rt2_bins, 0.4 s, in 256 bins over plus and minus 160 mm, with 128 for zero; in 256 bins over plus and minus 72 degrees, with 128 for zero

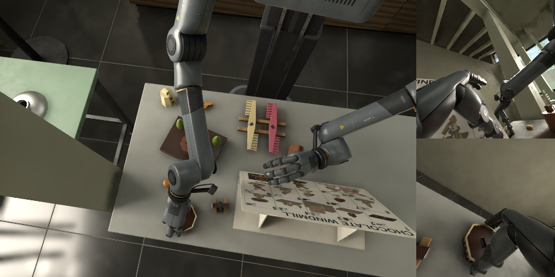R 641 -197 20, 0 0 -100, 99 -10 0, 89, tips 16 -6 124, 28 100 125, 6 99 125, -13 41 60. L 435 29 152, 38 -86 -34, -43 17 -89, 96, tips 17 13 122, 29 -106 123, 6 -107 125, -18 -107 121. Base. Camera 647 -84 957, -29 -10 -95, -27 96 -2

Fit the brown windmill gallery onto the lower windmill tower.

0 127 128 130 128 128 128 59 128 128 128 128 128 128 128 128 128 128 129 126 128 128 128 128 128 128 0 128 128 128 128 128 128 128 128 128 128 128 128 128 128 128
